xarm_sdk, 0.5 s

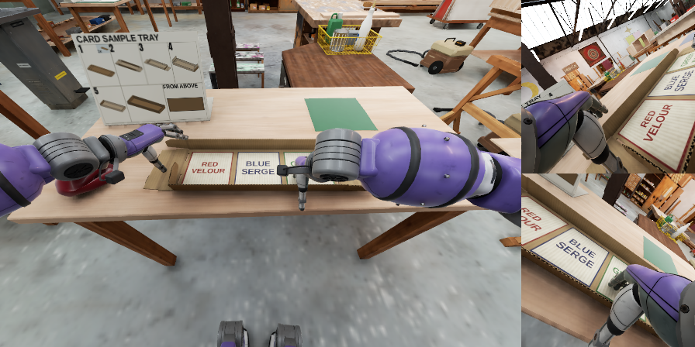R 441 -94 866, -15 0 -99, 99 0 -15, 96, tips 15 -11 123, 21 104 125, 4 106 125, -12 105 122. L 532 280 904, 38 -18 -91, -81 41 -42, 96, tips 15 11 123, 21 -104 125, 4 -105 126, -12 -105 121. Base. Camera 170 3 1272, 62 3 -78, 4 -100 0
right.set_servo_cartesian([441.3, -93.6, 865.9, -171.6, 0.3, 89.8])
right.set_gripper_position(850)
right.move_thumb(15.5, -10.9, 123.5)
right.move_index(21.3, 104.3, 124.7)
right.move_middle(4.0, 106.3, 125.4)
right.move_ring(-12.4, 105.1, 121.9)
left.set_servo_cartesian([531.8, 280.3, 903.7, -155.3, 0.2, -116.6])
left.set_gripper_position(850)
left.move_thumb(15.0, 10.8, 123.3)
left.move_index(21.5, -104.1, 124.8)
left.move_middle(3.7, -104.5, 125.5)
left.move_ring(-12.4, -104.6, 121.4)
base.move(0.0, 0.0, 0.0)

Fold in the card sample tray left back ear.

right.set_servo_cartesian([440.8, -94.6, 856.3, -169.3, 0.2, 89.9])
right.set_gripper_position(845)
right.move_thumb(16.1, -10.1, 123.3)
right.move_index(21.3, 104.1, 124.7)
right.move_middle(5.1, 118.0, 123.3)
right.move_ring(-12.4, 105.1, 121.8)
left.set_servo_cartesian([584.0, 286.0, 922.8, -155.3, -0.1, -125.0])
left.move_thumb(14.9, 11.4, 123.3)
left.move_index(21.5, -104.2, 125.0)
left.move_middle(4.5, -104.2, 124.8)
base.move(-0.1, 0.1, 0.0)
